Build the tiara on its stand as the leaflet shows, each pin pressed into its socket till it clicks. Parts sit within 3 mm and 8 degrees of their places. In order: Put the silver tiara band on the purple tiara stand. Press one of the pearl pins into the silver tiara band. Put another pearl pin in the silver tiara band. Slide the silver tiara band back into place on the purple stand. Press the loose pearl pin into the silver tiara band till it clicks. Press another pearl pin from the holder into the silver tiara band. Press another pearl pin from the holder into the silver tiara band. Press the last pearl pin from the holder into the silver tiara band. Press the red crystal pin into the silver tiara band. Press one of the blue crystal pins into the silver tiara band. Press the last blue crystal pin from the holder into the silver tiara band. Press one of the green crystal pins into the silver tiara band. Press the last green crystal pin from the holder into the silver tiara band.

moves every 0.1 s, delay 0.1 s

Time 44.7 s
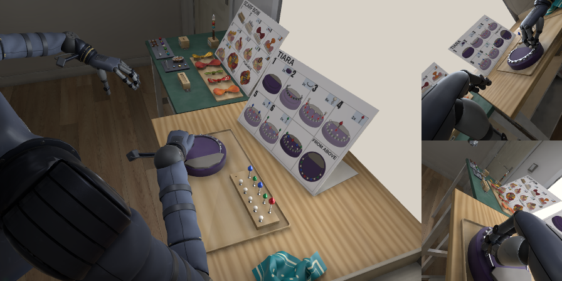C541 R474669431505592538506461592000t515551621i524548624m505551624r490543556l478542551e490650314 L421647490534594492409535522096t515512623i521394624m504394625r487393622l472396602e333591446

Rt504520489i496490495m501488494
Rt505523486i496486493m502488493
Rt505527483i495484491m500485491r500500501
Rt506530480i495483491m500484490
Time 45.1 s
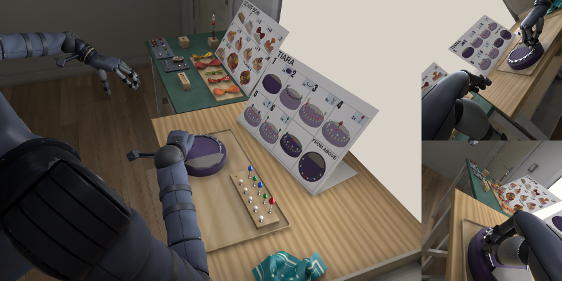C541 R474669431505592538506461592000t515552621i524549624m505550624r490544555l478542550e490650314 L421647490534594492409535522096t515512623i521394624m504394625r487393622l472396602e333591446

R500500500t506531478i494484491m499483489
Rt505524482m499490493
Rt505523483m499491494
hold
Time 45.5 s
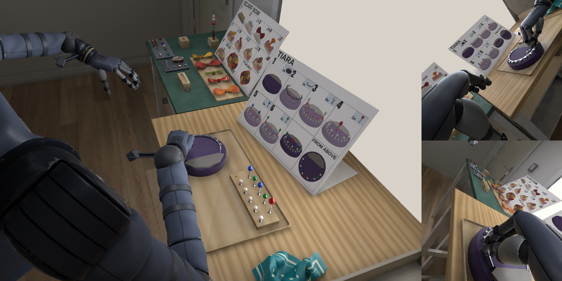C541 R474669431505592538506461592000t516559618i522545622m505543619r490544556l478542550e490650314 L421647490534594492409535522096t515512623i521394624m504394625r487393622l472396602e333591446

Ri496487493
hold
R500497500t504519487i497490495m499494497r500499501l501500501
R500491500t502499499i500502500m500507502r500498504l501499504
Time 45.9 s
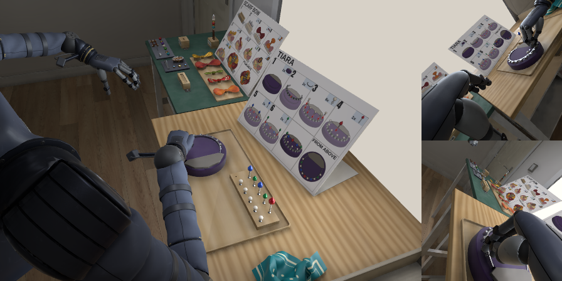C541 R474669431505592538506461592000t516559618i522545622m505543619r490544556l478542550e490650314 L421647490534594492409535522096t515512623i521394624m504394625r487393622l472396602e333591446

R501489501499498499500t500475505i502517502m501517504r500499506l500499506
R502492502497494498500t500468506i502521503m501521505r500498508l500498507
R504495504496490497500t500467508r500498506l500498506
R505496506494487496500t500467509i503522507m501521509
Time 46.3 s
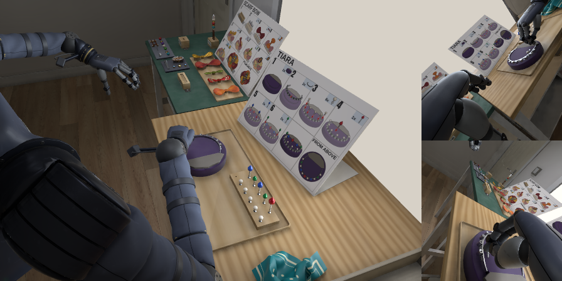C541 R475665432505593536500464593000t515557615i521545618m505545615r490541564l479540558e494649316 L421647490534594492409535522096t515512623i521394624m504394625r487393622l472396602e333591446

R505496506493485495500
R506496507493485495500i504524508m501521510
R506496507492484495500i504522508
R506497507492484495500
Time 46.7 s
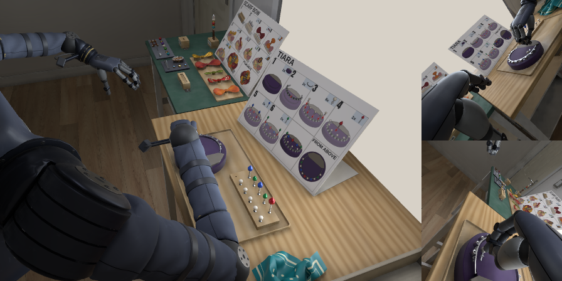C541 R477664435505596527477474594000t515556615i521544618m505545615r490540566l479539560e506640324 L421647490534594492409535522096t515512623i521394624m504394625r487393622l472396602e333591446

R506497507493484495500
R505497507493484495500i504524508
R505497506492484495500i504522508
R505498507492485495500
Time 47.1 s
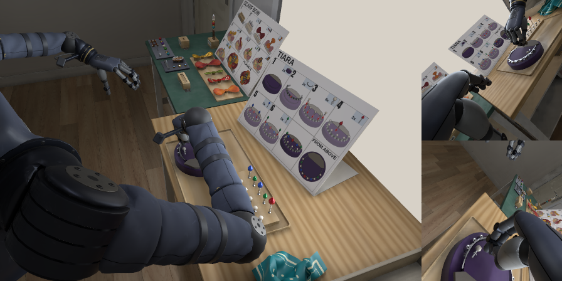C541 R480663437507598518453488587000t515556615i521544618m505545615r490540566l479539560e513630333 L421647490533594492409535522096t515512623i521394624m504394625r487393622l472396602e333591446

R505498507493485495500i504524508
R504498507493485495500i504522508
R504498506494487496500
R503500504495490497500i504524508
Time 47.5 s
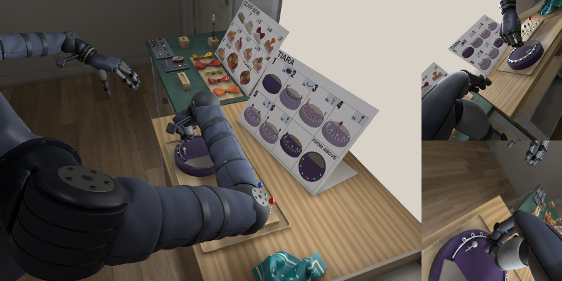C541 R482662440512599509434501575000t515556615i521544618m505545615r490540566l479539560e515622343 L421647490533594492409535522096t515512623i521394624m504394625r487393622l472396602e333591446

R502501502497494498500i504523508
Ri503522508
R501499500500499500500i504524508
Ri504522508m501521510
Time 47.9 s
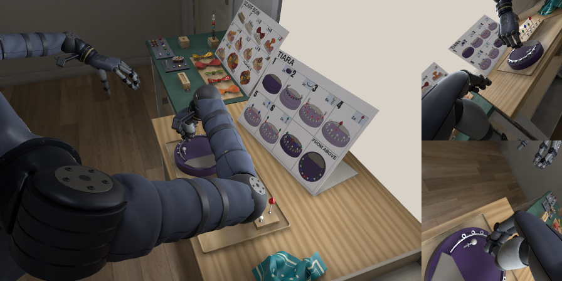C541 R483662441514599506428506569000t515556615i521544618m505545615r490540566l479539560e514619347 L421647490534594492409535522096t515512623i521394624m504394625r487393622l472396602e333591446

hold
Ri504524508
Ri504523508
Ri503522508
hold
Ri504524508
Ri504522508
hold
hold
hold
Ri504524508
Ri504522508
hold
hold
Ri504524508
Ri504523508
Ri503522508
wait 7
Rt500475510i503518508m501517509
Rt500466509i504527508m501525510
Rt500459510i503530508m501535511
Rt500453509i503542507m501541510
Rt499445510i503545509m501548511
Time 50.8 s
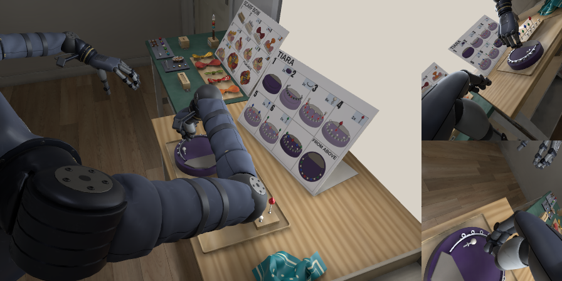C541 R483662441514599506428506569000t515556615i521545617m505546614r490540566l479539560e514619347 L421647490534594492409535522096t515512623i521394624m504394625r487393622l472396602e333591446

Rt499435510i503555509m501555512
Rt497435509i504554509m501549513
Rt501436509i506557507
Rt499437508i503552506m501548511
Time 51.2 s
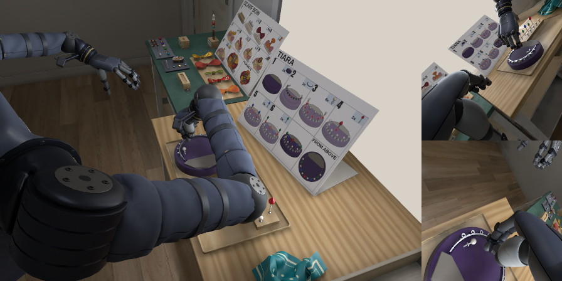C541 R483662441514599506428506569000t514559617i521548620m505551615r490540566l479539560e514619347 L421647490534594492409535522096t515512623i521394624m504394625r487393622l472396602e333591446

Rt501459495i499523495m501532500
Rm501512499
hold
hold
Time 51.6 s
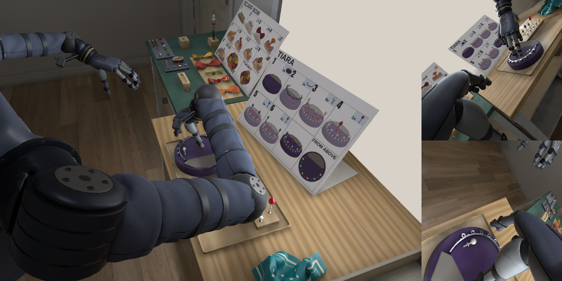C541 R483662441513599506428506569096t515491624i524602626m506605626r490540566l479539560e514619347 L421647490534594492409535522096t515512623i521394624m504394625r487393622l472396602e333591446

Rt500499500
hold
hold
hold
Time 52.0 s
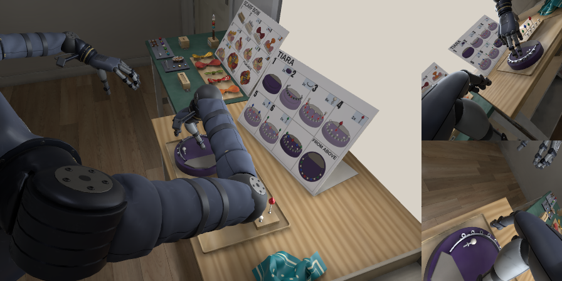C541 R483662441514599506428506569096t515488623i524602626m507606625r490540566l479539560e514619347 L421647490534594492409535522096t515512623i521394624m504394625r487393622l472396602e333591446

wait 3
Rt500506502i500496500m500494500
Rt500511502i500491500m500488500
Rt500511501m500489500
Rt500511500i500496498m500488500
Rt500509499i500493499m500488500
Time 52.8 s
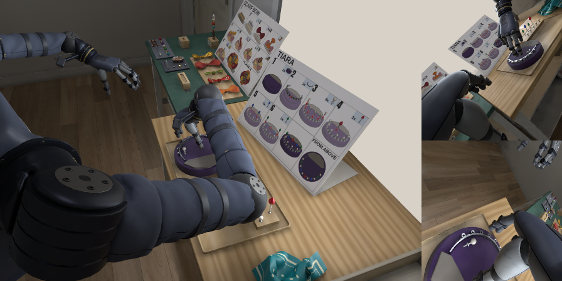C541 R483662441514599506428506569081t515498625i524592627m506596625r490540566l479539560e514619347 L421647490534594492409535522096t515512623i521394624m504394625r487393622l472396602e333591446

Rt500510500i500490500m500488500
Rt500511500i500489500m500488500
Rt500511500i500489500m500488500
Rt500510500i500489500m500488500
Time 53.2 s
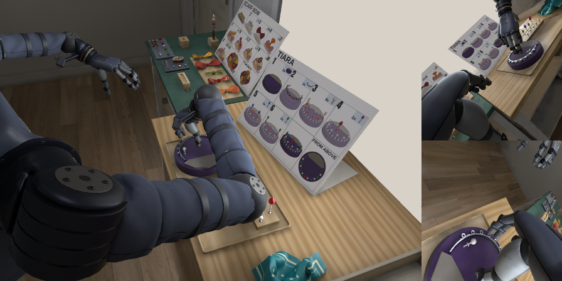C541 R483662441514599506428506569057t515510625i524582626m506581626r490540566l479539560e514619347 L421647490534594492409535522096t515512623i521394624m504394625r487393622l472396602e333591446

Rt500509500i500493500m500494500
Rt500504500i500494500m500496500
Rt500503500
Rt500501500i500499500
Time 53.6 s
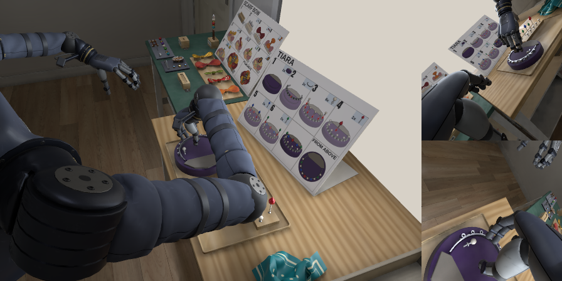C541 R483662441514599506428506569035t515521625i524572626m506570626r490540566l479539560e514619347 L421647490534594492409535522096t515512623i521394624m504394625r487393622l472396602e333591446

Rt500506499i500497499m500497499r500501499l500500498
R500502500t500503500i500499500m500500499r500500501l500500499
R499507500m500501500r500500501
R499512501l500500501
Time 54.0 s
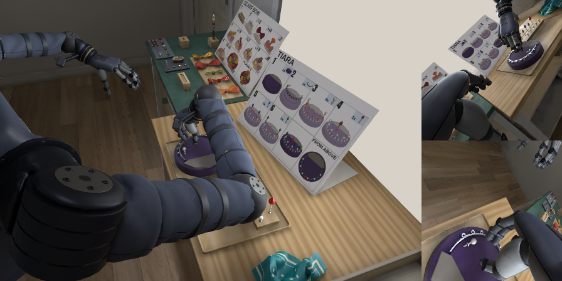C541 R483663441514599506428505569028t515525624i524569625m506568625r490540566l479539559e514619347 L421647490534594492409535522096t515512623i521394624m504394625r487393622l472396602e333591446

R499514501
R499513500
R500511500
R500507499
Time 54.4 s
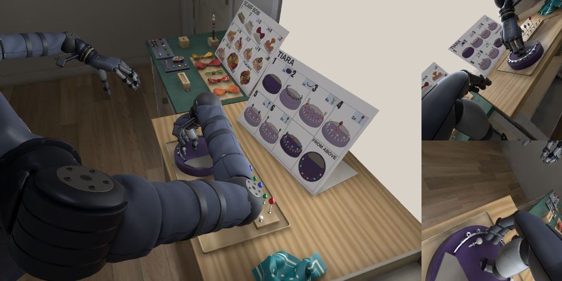C541 R483668441514599506428506569030t515524625i524569626m506569625r490540566l479539560e513621347 L421647490534594492409535522096t515512623i521394624m504394625r487393622l472396602e333591446

R499503496
R499502494
R500502494
R502502494i501501500
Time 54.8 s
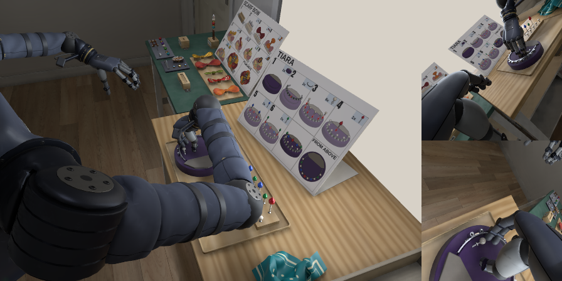C541 R482669440513599507428505569029t515524625i523569625m506569625r490540566l479539560e513622346 L421647490534594492409535522096t515512623i521394624m504394625r487393622l472396602e333591446

R504502494
R506502494
R506502495
R506502495
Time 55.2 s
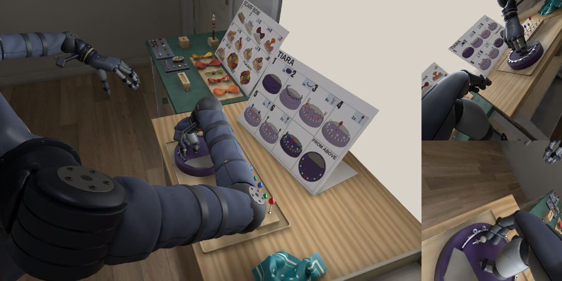C541 R484669438513599507428505569030t515524625i524570626m506569625r490540566l479539560e514622344 L421647490534594492409535522096t515512623i521394624m504394625r487393622l472396602e333591446

R506502495
R505499496
R502492498i500499500
R500485500
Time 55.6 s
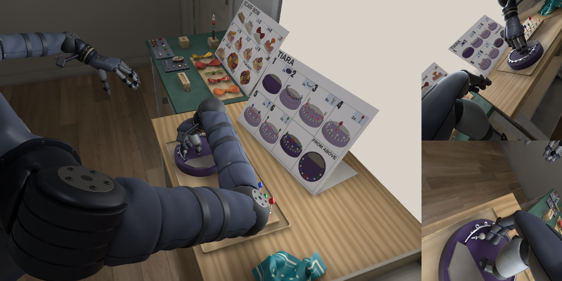C541 R486669436513599506428505569030t515524625i524570626m506569625r490540566l479539560e515622342 L421647490534594492409535522096t515512623i521394624m504394625r487393622l472396602e333591446

R499483501
R498487501e504492503
R499493501
hold
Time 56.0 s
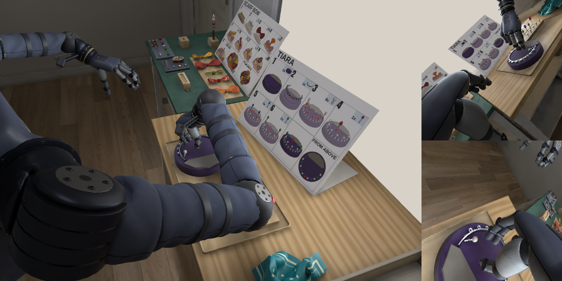C541 R485662437514599506428505569030t515524625i524569626m506569625r490540566l479539560e517620343 L421647490534594492409535522096t515512623i521394624m504394625r487393622l472396602e333591446

hold
hold
R498502500499497502500
R497504501497494503500
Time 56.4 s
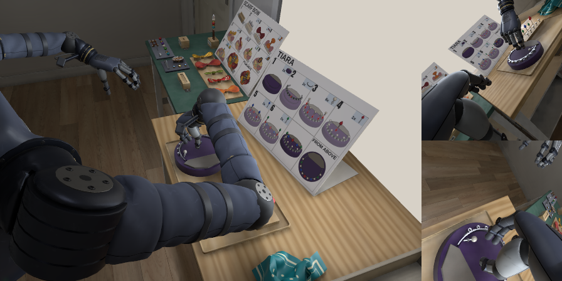C541 R485663437513599506427505569030t515524625i524569626m506569625r490540566l479539560e517619343 L421647490534594492409535522096t515512623i521394624m504394625r487393622l472396602e333591446

R496507503496491504500
R496509503496489505500
R497510502497492504500
R498509501498496502500
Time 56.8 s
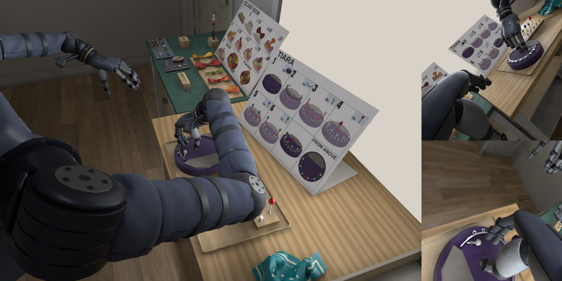C541 R483666438506600502418504558030t515524625i524569626m506569625r490540566l479539560e514619347 L421647490534594492409535522096t515512623i521394624m504394625r487393622l472396602e333591446

R499509500
R499507499
R500504498
R501502496
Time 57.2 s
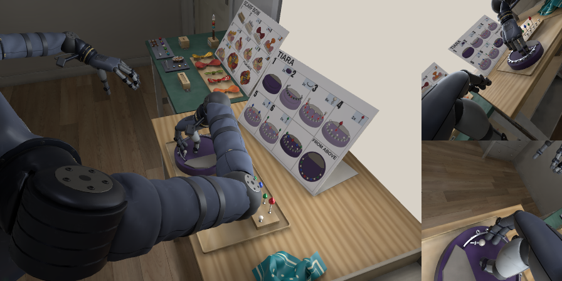C541 R483669438505600501417504556029t515524625i524569625m506569625r490540566l479539560e512620349 L421647490534594492409535522096t515512623i521394624m504394625r487393622l472396602e333591446

R501501494
R501501494
R501501495i499500500
R501501495
